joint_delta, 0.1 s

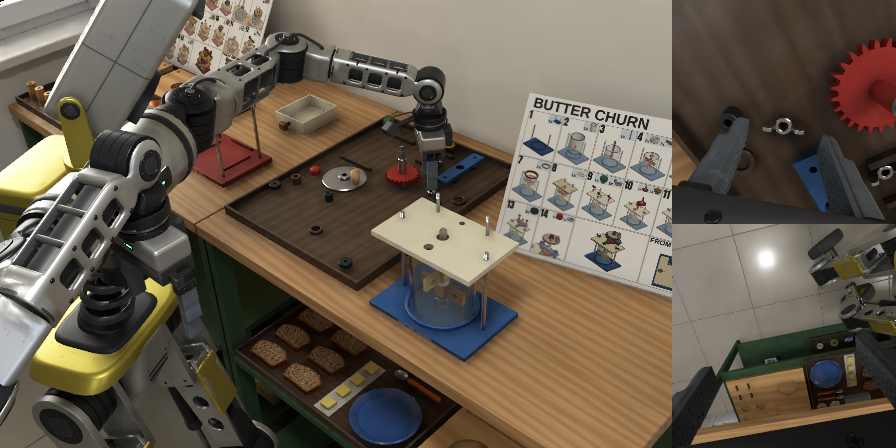R joints 116 57 -70 131 -49 110 -162, 249 -198 332, 0 0 -100, -91 41 0, 110. L joints 75 84 -88 74 92 -77 14, 372 587 59, 0 0 -100, -41 91 0, 55. Torso joints 441. Base. Camera 756 -806 970, -33 75 -58, 93 35 -7

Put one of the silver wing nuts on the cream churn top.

L497499499499501503515503 B500500500
